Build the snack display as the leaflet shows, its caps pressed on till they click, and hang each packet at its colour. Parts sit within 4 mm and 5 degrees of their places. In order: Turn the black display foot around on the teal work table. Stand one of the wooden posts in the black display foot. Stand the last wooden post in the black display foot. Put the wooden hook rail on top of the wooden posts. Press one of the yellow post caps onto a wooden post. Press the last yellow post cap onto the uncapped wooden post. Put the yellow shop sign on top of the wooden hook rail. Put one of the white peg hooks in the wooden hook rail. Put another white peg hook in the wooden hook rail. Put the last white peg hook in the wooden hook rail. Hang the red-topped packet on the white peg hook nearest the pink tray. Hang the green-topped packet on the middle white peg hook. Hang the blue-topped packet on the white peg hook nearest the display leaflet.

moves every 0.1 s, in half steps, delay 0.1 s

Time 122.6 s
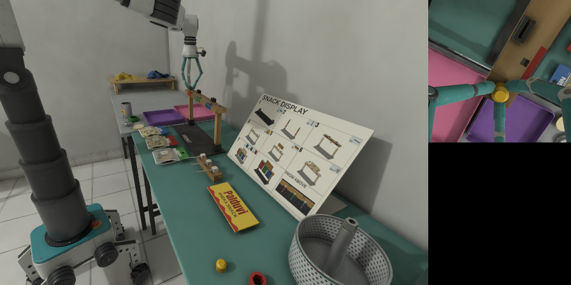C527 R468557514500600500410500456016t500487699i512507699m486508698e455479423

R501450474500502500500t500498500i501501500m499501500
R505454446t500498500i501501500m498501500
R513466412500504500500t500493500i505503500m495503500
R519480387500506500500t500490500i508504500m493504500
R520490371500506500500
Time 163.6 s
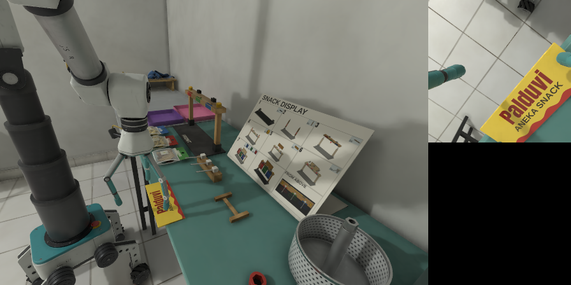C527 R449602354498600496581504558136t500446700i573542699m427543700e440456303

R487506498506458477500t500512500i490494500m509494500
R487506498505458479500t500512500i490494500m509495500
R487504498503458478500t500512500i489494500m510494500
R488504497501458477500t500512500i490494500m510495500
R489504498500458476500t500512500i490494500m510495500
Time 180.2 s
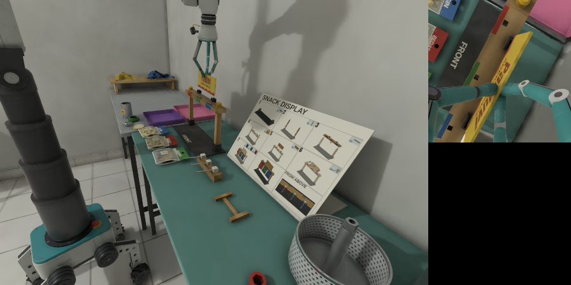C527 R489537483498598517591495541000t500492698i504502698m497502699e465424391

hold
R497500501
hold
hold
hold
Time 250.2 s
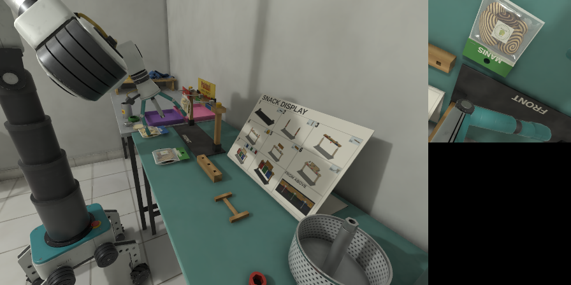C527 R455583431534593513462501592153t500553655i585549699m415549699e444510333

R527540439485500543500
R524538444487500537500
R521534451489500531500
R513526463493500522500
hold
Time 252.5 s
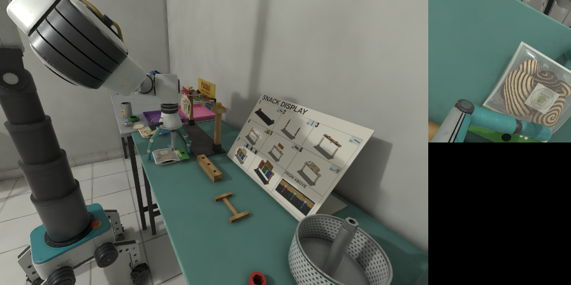C527 R460609415500600500460500592152t500553655i584548699m416548699e445506330

Ri495497501m506497501
Ri494496501
Ri494496501m505497501
Ri495497500m505497500
Ri495497500m505497500
Ri495497500m505497500
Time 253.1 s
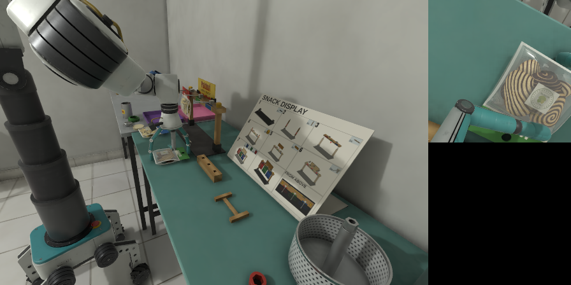C527 R460609415500600500460500592138t500553655i574542700m424544700e445506330

Ri496498500m505497500
Ri494497500m507497501
Ri493498500m508497501
Ri491498500m510497501
Ri490499501m512497501
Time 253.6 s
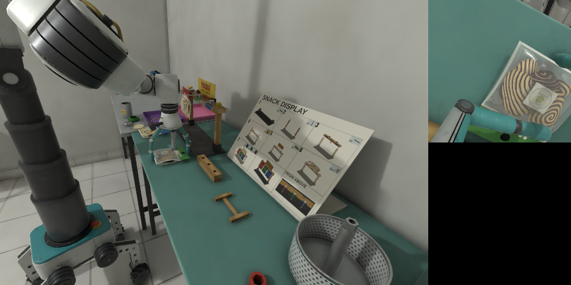C527 R460609415500600500460500592131t500553655i570539699m428540699e445506330

R497486501i488499502m513498502
R497466501502500497500i485499503m515498502
R496448502505500489500
R494440506511500476500
R492440512515500467500
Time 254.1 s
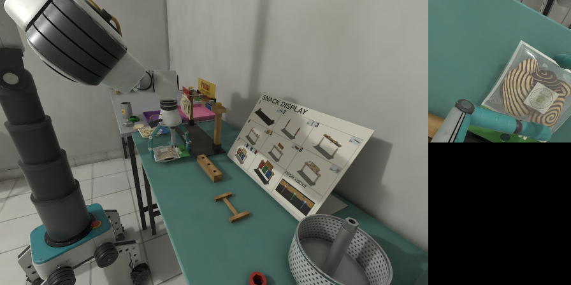C527 R460606415501600501460500592130t500553655i570540699m430539699e446504328

R490442518519498462500
R491446520520498460500
R490448525521498459500
R492448526522498457500
R493450529520498456500e480512487
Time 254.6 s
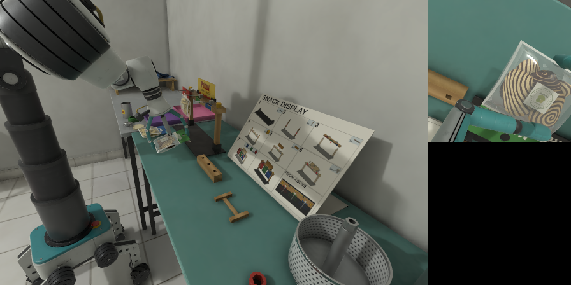C527 R461593419529595514459499591130t500553655i570540699m430539699e443501321

R493452532520500456500
R495454533520500456500
R495456533522498457500
R495458535520498456500
R498462539519498457500
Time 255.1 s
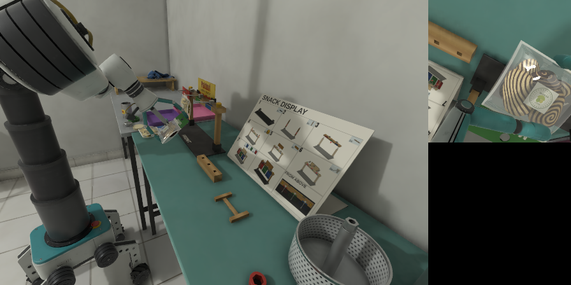C527 R462582426557578527458498591130t500553655i570540699m430539699e437507320

R499466545519500457500
R499472545520500456500
R499474548520500456500
R500478550520498456500
R502484554520498456500
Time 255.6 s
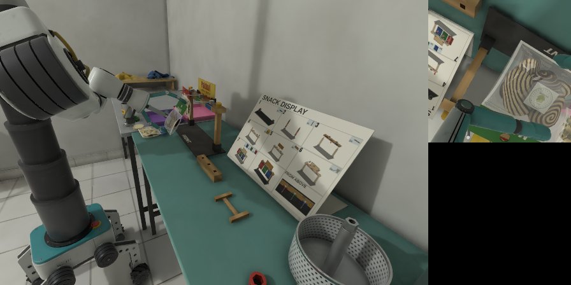C527 R464574436577552537458499591130t500553655i570540699m430539699e430519325

R503488555520498456500e483546546
R503492555519500457500e486544553
R503496553518500459500
R502500550516498462500
R502502547514498468500
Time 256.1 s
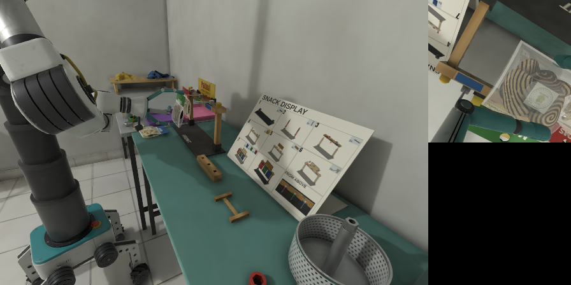C527 R466569448589519542457499590130t500553655i570540699m430539699e426530336

R502502543511498476500
R502500533508498484500
hold
R498498506
R499496502500500500500
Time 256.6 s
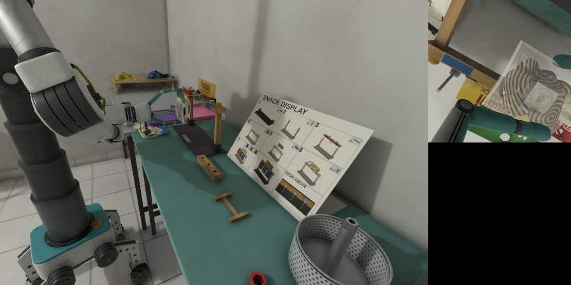C527 R467569456590500544456500590130t500553655i570540699m430539699e424535345

hold
hold
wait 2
R499498502
R502500504498502499500
R506500506
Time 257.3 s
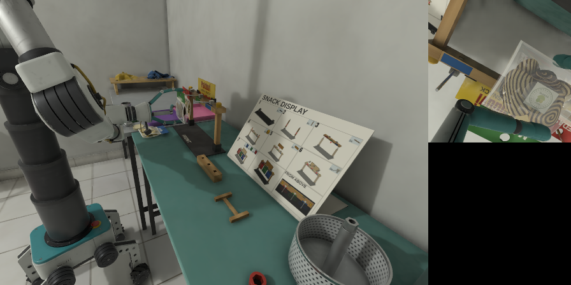C527 R467569457590500544456500590130t500553655i570540699m430539699e424535345

R509500508498502499500
R509498508498502499500
R509500508
R510500507
R510500507
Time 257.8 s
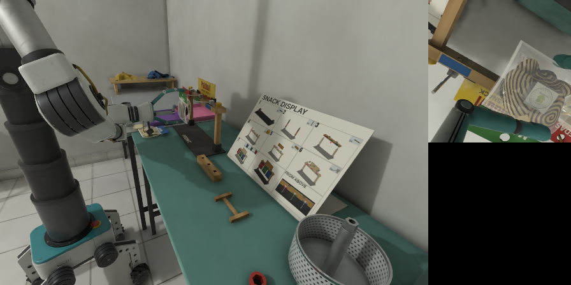C527 R469569458590500543457501590130t500553655i570540699m430539699e424536347

R510500507
R508500506
R510500507
R510500507
R510500507
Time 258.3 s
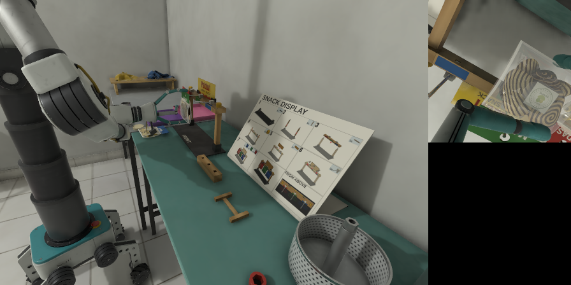C527 R472570459590500543457501590130t500553655i570540699m430539699e424536348

R510498507
R511498505
R511498505
R511500505
R510500507500506500500
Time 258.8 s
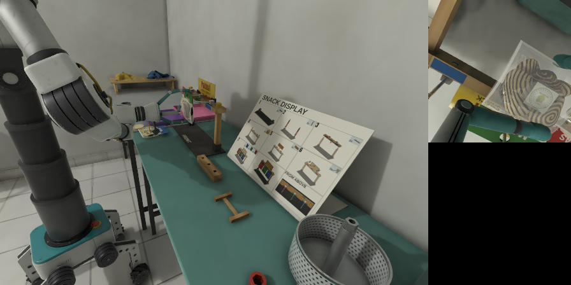C527 R475570461590500543457501590130t500553655i570540699m430539699e425536349

R508502510500510500500
R507502512500514500500
R506504509
R508504506
R508502506
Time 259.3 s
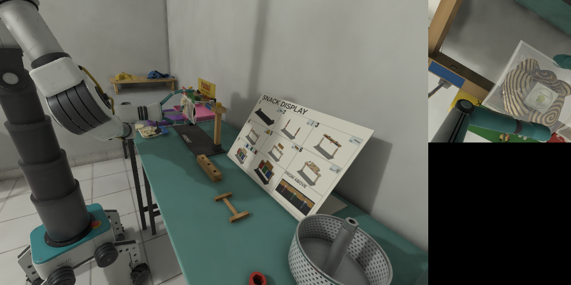C527 R477571462593500537463501593130t500553655i570540699m430539699e423538354

R505502503
R502502501
hold
R497500501
hold
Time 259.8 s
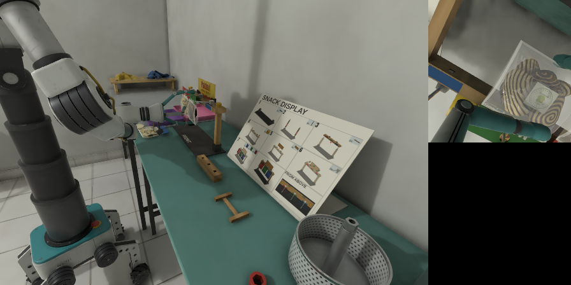C527 R479572463593500536464501593130t500553655i570540699m430539699e423538355

R497498501
hold
hold
Ri501501502m499500502
Ri498499503m502499503
Ri496498504m504497504
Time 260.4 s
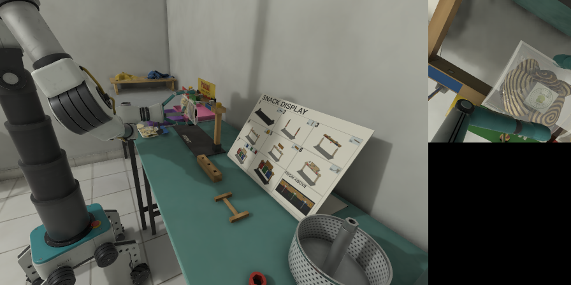C527 R479572463593500536464501593131t500553655i571541699m429539699e423538355

Ri498499503m503499503
Ri501502501m500502501
Ri506506499m495507499
hold
Ri509505497m489506497
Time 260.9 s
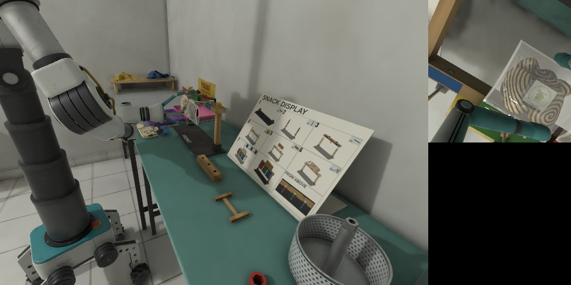C527 R479572463593500536464501593135t500553655i574543702m427541702e423538355

Ri507503498m490504498
Ri506502498
Rm497502499
hold
Ri501501500
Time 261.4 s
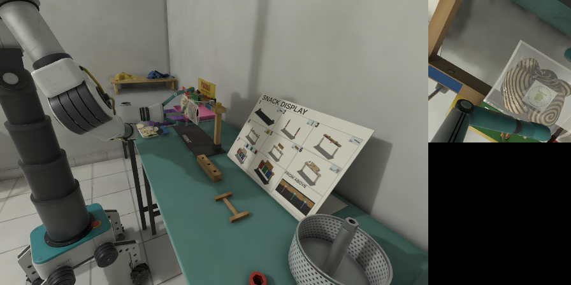C527 R479572463593500536464501593152t500553655i584548699m415548699e423538355

hold
hold
R477498492
R454498483499500502500e492502487
R430496475497500508500
R420496472493500514500
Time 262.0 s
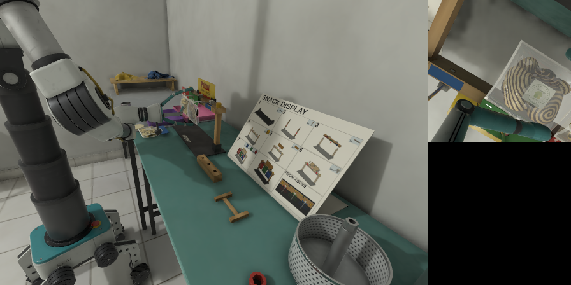C527 R476572462593500536464501593154t500553655i585549699m415549699e422539354

R424494477488500525500
R434496487482500534500
R445498496480500540500
R450502502479500541500e490502493
R451504508478500543500
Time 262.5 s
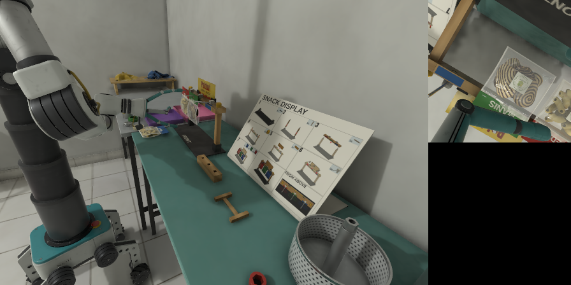C527 R461573457591522535463503593154t500553655i585549699m415549699e418539348

R453506512478498543500
R456508516480498544500
R457510517481498543500
R460512519481498543500
R461512522478498543500
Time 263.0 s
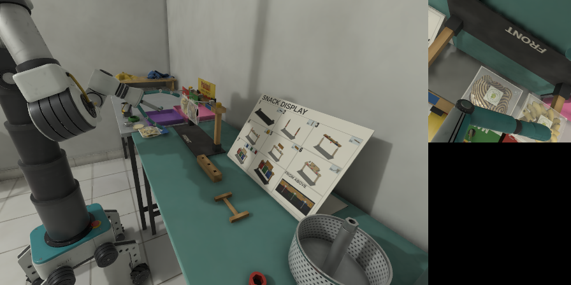C527 R451578459578555530461505592154t500553655i585549699m415549699e416541351

R464514524480498544500
R465514527480498544500e503510553
R467516528480498544500
R467518528480496544500
R468518529480496544500
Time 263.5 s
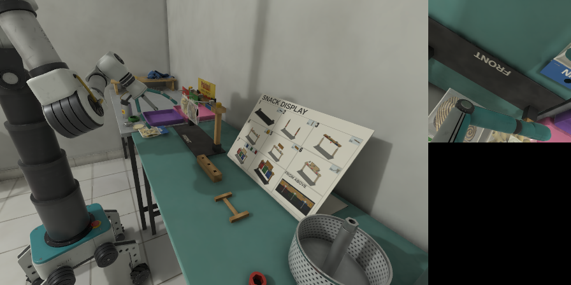C527 R442583464555581521457506590154t500553655i585549699m415549699e415544362

R470520530481496545500
R471520531483496544500
R473520530483496544500
R474520531483496544500
R475520529484496542500
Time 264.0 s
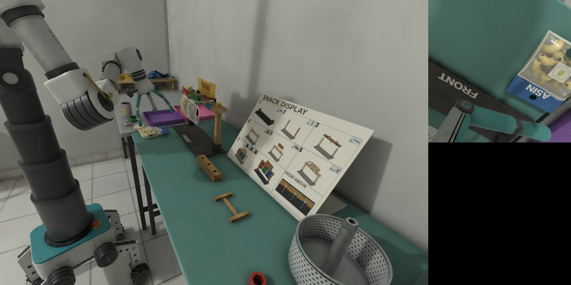C527 R434589470525596510453504588154t500553655i585549699m415549699e414545376

R475520529486496534500
R478520526489498527500
R482514517493498517500
hold
hold
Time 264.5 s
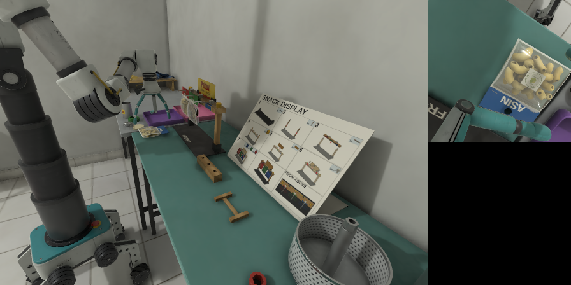C527 R428594475501600500450501587154t500553655i585549699m415549699e414544387

R497498501
hold
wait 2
R498518499
R498540499
R498560499
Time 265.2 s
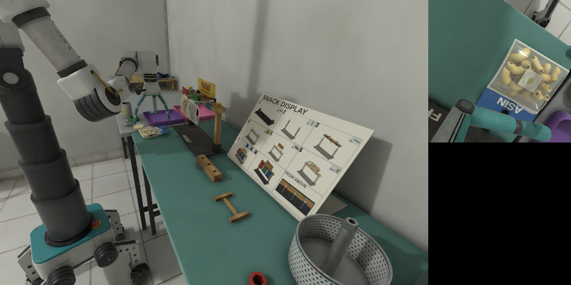C527 R428596475500600500450500587154t500553655i585549699m415549699e414544388

R500566500501502498500
R500558500
R497544501
R497526501
hold
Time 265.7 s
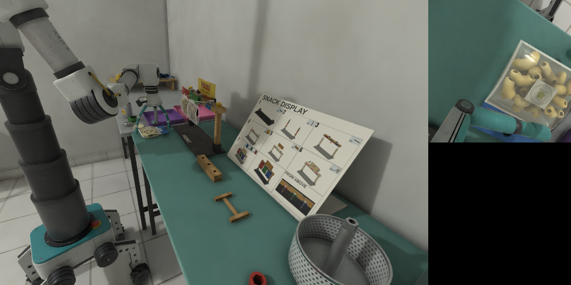C527 R428607475500600500451500587154t500553655i585549699m415549699e412545386

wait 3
Ri499499500m503499500
hold
Ri498499500m503498500
Ri498499499m504498500
Ri498499500m504497501
Ri497498500m505497501
Ri495497501m505497501
Rm504498500
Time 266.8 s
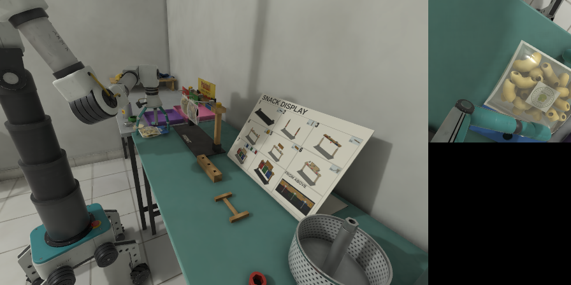C527 R428609475500600500451500587145t500553655i581547699m422545700e412545385

Ri495497501m504498500
Ri495497500m504498500
Rm504497500
Ri496498500m504497500
Ri495497500m504498500
Rm505499499
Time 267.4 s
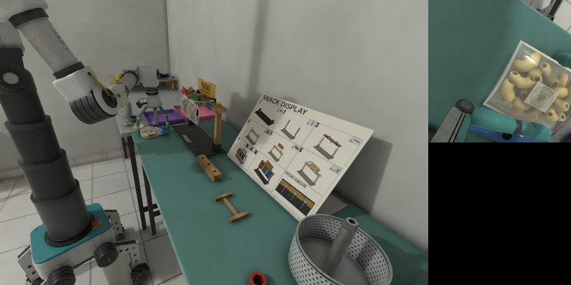C527 R428609475500600500451500587133t500553655i573542700m429540700e412545385

Ri494498500
Ri492499501m507500500
Ri489499501m509500501
Ri487499501m512499502
Ri485498501m514498503
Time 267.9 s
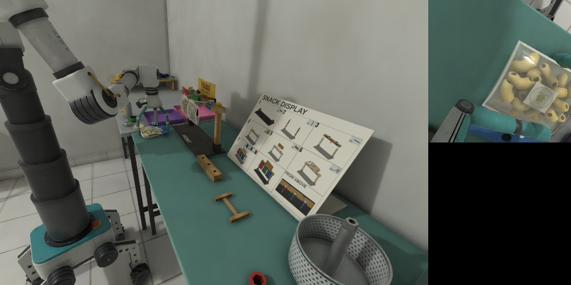C527 R428609475500600500451500587131t500553655i571540699m430540698e412545385

Ri483498502m513499503
hold
hold
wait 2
R497476498501500498500
R498454496502500494500
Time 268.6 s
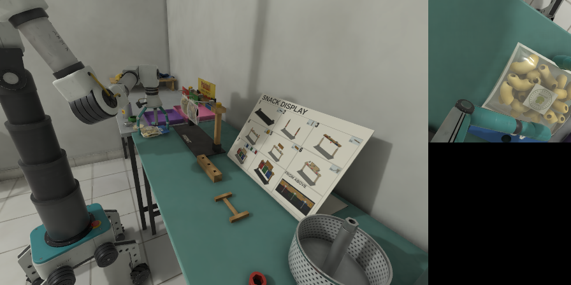C527 R428609475500600500451500587131t500553655i569540699m428541699e412545385

R500438483508500484500
R502436468514502473500
R506442451516502465500
R513446441520502460500
R515454435519502457500
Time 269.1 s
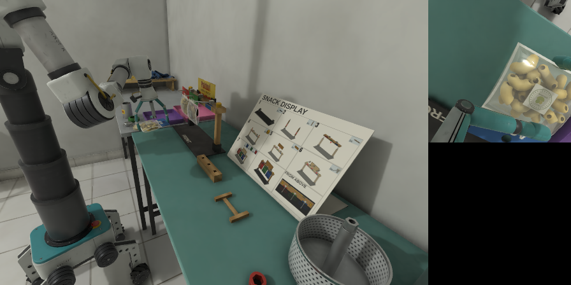C527 R430598471514599507452501587131t500553655i569540699m428541699e412546377

R517460432519502457500
R521464430521502459500
R526468433522502457500
R534470436522500457500
R538470441522500457500
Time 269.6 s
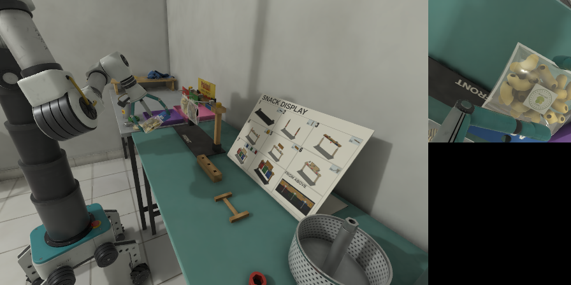C527 R436590459540589520453502588131t500553655i569540699m428541699e412544354

R544472445522502457500
R549474449522502457500
R551474453522502457500
R555474455522500457500
R555476458522500457500
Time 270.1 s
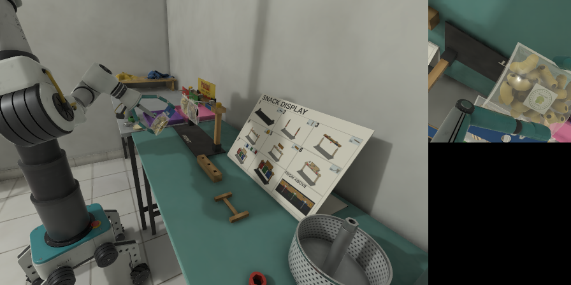C527 R448582446568565533455502589131t500553655i569540699m428541699e413536334

R559478460522500457500e520456449
R560478461522500457500
R561480464521500459500
R562480465521500459500
R563480468521500459500
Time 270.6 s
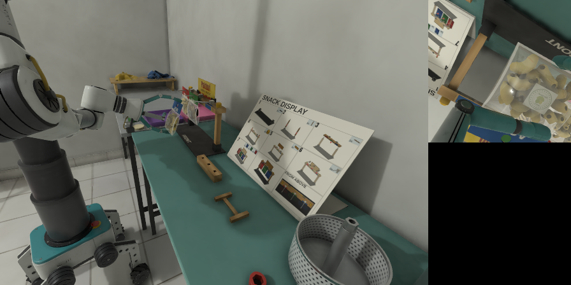C527 R463575438584535541456501590131t500553655i569540699m428541699e416528323

R561482471520500460500
R553484475518498466500
R545486480515500474500
R538486483511500481500
R524488490
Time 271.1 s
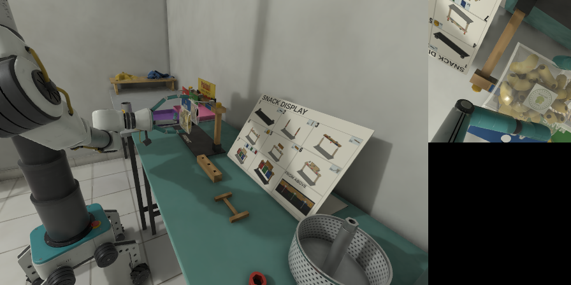C527 R476570432590505544456500590131t500553655i569540699m428541699e419525322

R511492495
hold
hold
R499498502
R502500504
R506502506502502501500
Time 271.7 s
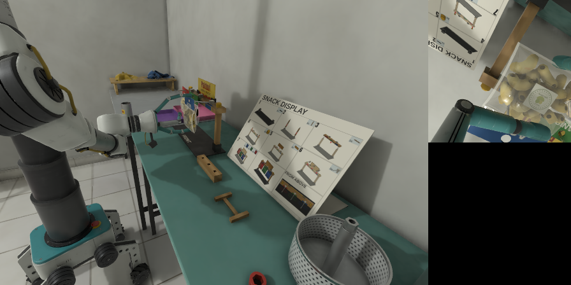C527 R479569430590500544456500590131t500553655i569540699m428541699e421524322

R507502507503502502500
R507502507503502502500
R510502507503502502500
R510502507
R510500507
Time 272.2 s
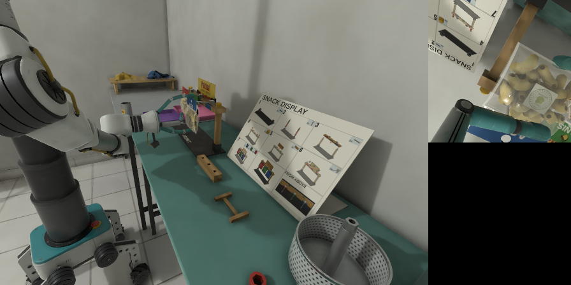C527 R481570432590500543457498590131t500553655i569540699m428541699e420525324

R509500508
R510500507
R510500507
R510500507
R510498507
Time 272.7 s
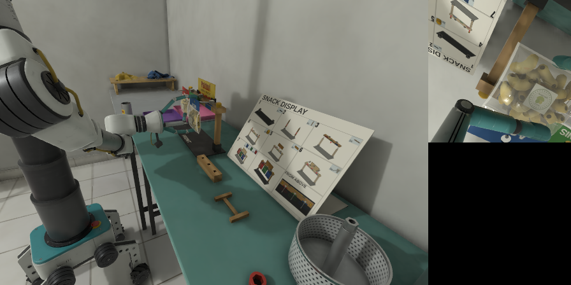C527 R484570433591500542458497591131t500553655i569540699m428541699e421526325

R510498507e514494505
R510498507e514494505
R510500507
R511500505
R510500507
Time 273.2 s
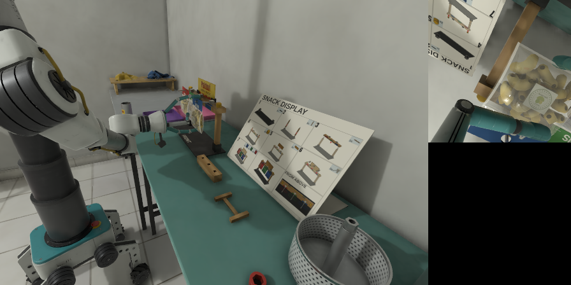C527 R487570434591500542458497591131t500553655i569540699m428541699e423526327

R510500507500506500500
R508502510500512500500
R508502510500514500500
R506502509
R508502506
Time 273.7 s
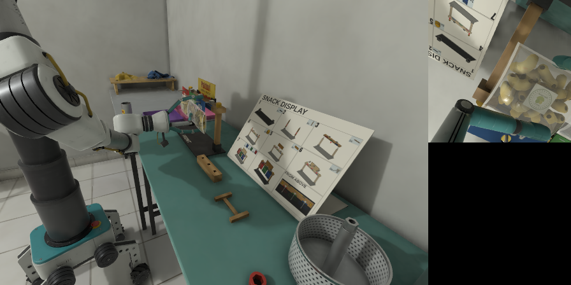C527 R490571436593500538462497593131t500553655i569540699m428541699e422529330

R507504504
R505502503
R502502501
hold
hold
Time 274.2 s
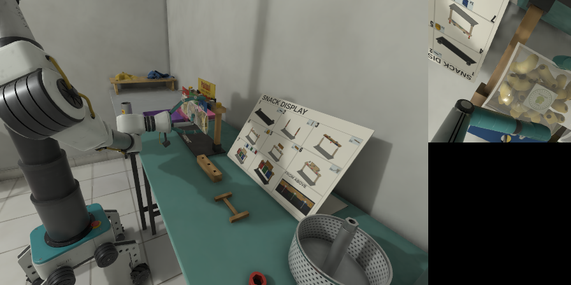C527 R491573437593501536464497593131t500553655i569540699m428541699e421530332

R497498501
hold
hold
Ri501501502m499501502
Ri498499503m502499503
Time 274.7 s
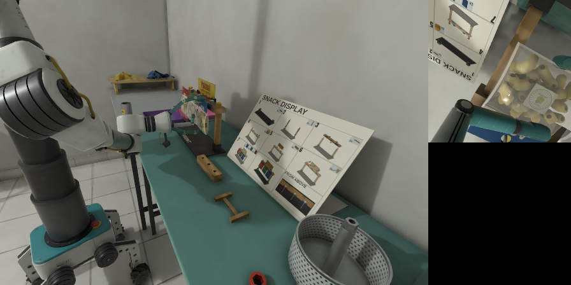C527 R492573437593501536464497593131t500553655i569540699m428541699e421530332

Ri496498504m504498504
Ri498499503m501499503
Ri500502502m498502501
Ri506506499m492507498
Ri512510496m485511494
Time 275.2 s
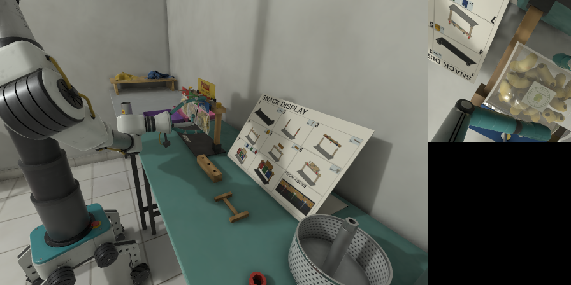C527 R492573437593501536464497593133t500553655i571541702m427541702e421530332

Ri515511494m488507496
Ri512506496m495502498
Ri504500500m501498501
Ri499497502
hold
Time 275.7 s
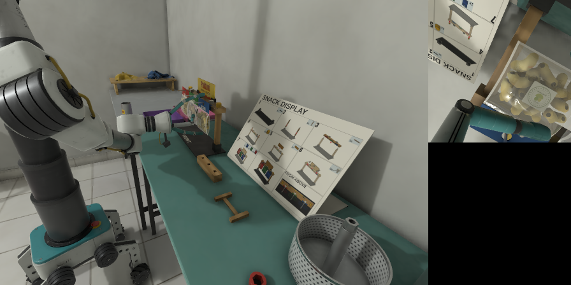C527 R492573437593501536464497593157t500553655i588552697m414550698e421530332

hold
Ri499499500
hold
R486496495
R469496489
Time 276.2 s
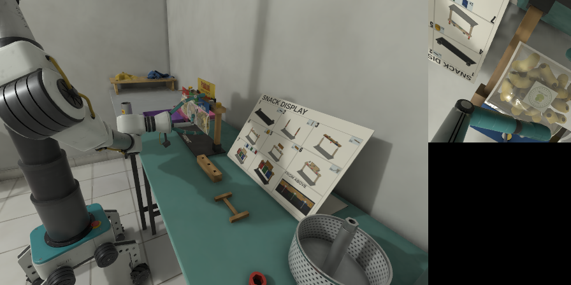C527 R491573437593501536464497593153t500553655i584549699m415549699e421530332

R444498479
R418498471
R403496465
R395496463
R404498464
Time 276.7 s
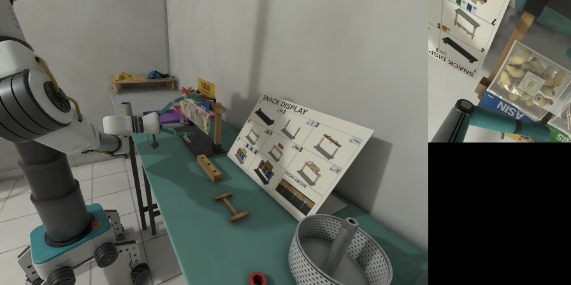C527 R482573433593501536464497593153t500553655i584549699m415549699e417530328

R418498468
R440496479e484496484
R465498488
hold
hold
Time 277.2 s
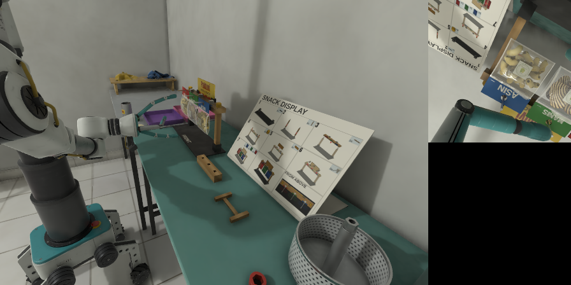C527 R464573426593501536464497593153t500553655i584549699m415549699e411530323

hold
hold
hold
hold
R499498502
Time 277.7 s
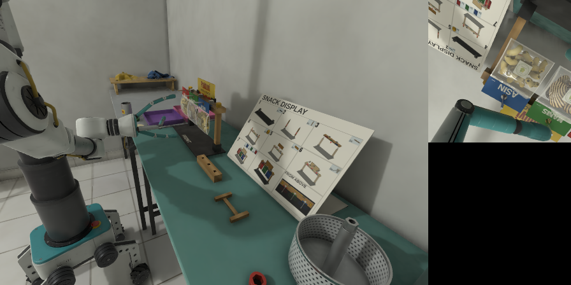C527 R463573426593501536464497593153t500553655i584549699m415549699e411530323

hold
hold
hold
